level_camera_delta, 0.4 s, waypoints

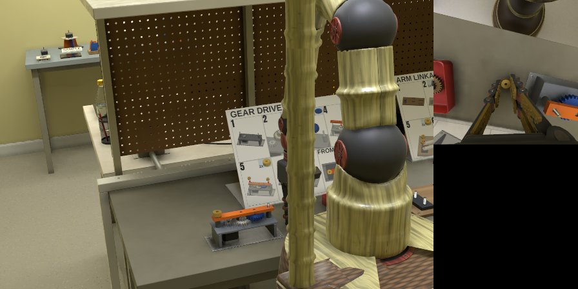R 178 760 1412, 1 100 -1, -85 0 -53, 20. Base. Camera 783, -2 35 94, 100 5 0

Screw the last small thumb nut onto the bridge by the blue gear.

R500479500500479500490 B500500500
